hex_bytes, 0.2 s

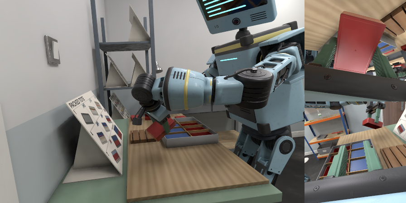R 63 151 1074, 13 0 -99, -99 0 -13, 31. L 24 211 684, 25 79 56, -61 -32 72, 64. Base. Camera 344, -1 16 99, 100 5 0

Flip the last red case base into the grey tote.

800800800800800800B8271B8AE87D71B7166F977E800800800
